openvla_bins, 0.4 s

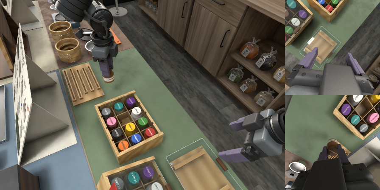R -134 -98 692, -2 64 77, -20 75 -63, 33. L 239 123 484, -37 40 84, 54 -64 54, 94. Base. Camera 1415, 1 -64 -77

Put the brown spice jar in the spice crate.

140 149 110 129 91 85 80 128 128 128 128 128 128 255 128 128 128
